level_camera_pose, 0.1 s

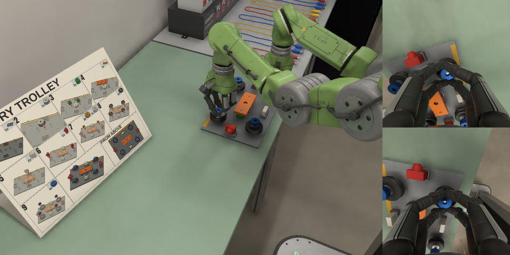R 276 736 945, 1 100 1, 97 0 -25, 0, tips 19 -7 144, 18 2 144, -18 6 145, -18 -5 145. L 91 733 840, 0 100 -1, -71 0 70, 0, tips 21 -1 142, 18 -9 148, -18 0 144, -18 9 148. Base. Camera 785, 0 69 72, 100 0 0
R569684486501600501597500475000t500500500i500500500m500500500r500500500 L523683460500600499429500570000t500500500i500500500m500500500r500500500 B500500500

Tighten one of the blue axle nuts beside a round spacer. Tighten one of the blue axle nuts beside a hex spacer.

R569684486500600500575500434000t499508496i500486493m500482491r500516491 L523684460500600499429500570000t498497498i500523488m500514493r500476488
